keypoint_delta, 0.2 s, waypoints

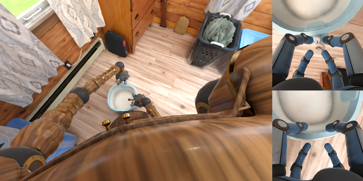R 2 1073 340, -27 89 37, 76 -4 65, 74, tips 0 -49 179, 43 0 178, -1 45 178, -43 0 178. L -141 1027 547, 0 100 6, -86 3 -51, 44, tips 0 32 179, 31 1 178, 0 -31 179, -30 -1 178. Camera 1284, 0 92 38, 100 0 0

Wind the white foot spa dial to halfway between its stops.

R502463503480504484528496522t500485500i520500500m501519500r480500500 L492466484476504507530491538t500517500i519499500m500481500r480501500
